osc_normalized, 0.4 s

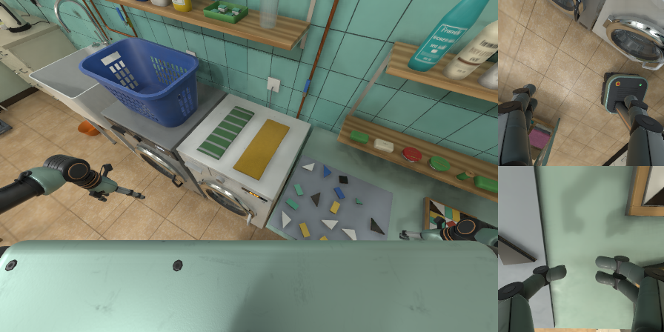R 189 -675 48, -1 0 -100, -42 -91 0, 37, tips 0 -28 130, 12 27 131, -12 27 131. L 345 511 157, 0 0 -100, 0 -100 0, 126, tips 0 75 145, 12 -74 147, -12 -74 147. Base. Camera 118 0 801, 50 0 -87, 0 -100 0

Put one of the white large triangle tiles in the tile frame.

[0.475, 0.258, -0.010, 0.003, -0.005, -0.222, 0.41, 0.000, 0.000, 0.000, 0.000, 0.000, 0.000, 0.000, 0.000, 0.000, 0.000, 0.000, 0.000, 0.000, 0.000, 0.000, -1.00, 0.000, 0.000, 0.000, 0.000, 0.000, 0.000, 0.000, 0.000, 0.000, 0.000, 0.000, 0.000]
